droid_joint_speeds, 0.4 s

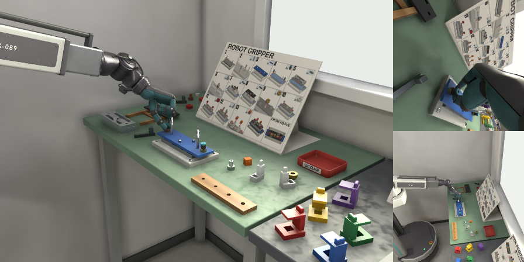R joints 8 72 93 -47 -51 33, 647 -198 57, -23 -43 -87, 89 -46 -1, 0, tips 13 37 121, 16 57 121, 7 32 72, -8 28 65, -17 31 56. Torso joints 708. Base. Camera -281 -968 529, 76 53 -38, 58 -82 0

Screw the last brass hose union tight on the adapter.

[-0.04, 0.11, 0.251, 0.13, -1.44, 1.23, 1.00, 0.001, -0.030, 0.012, -0.008, 0.034, 0.011, 0.001, 0.003, -0.002, 0.000, -0.001, -0.002, 0.000, 0.000, 0.000, 0.000, 0.000, 0.000, 0.000]
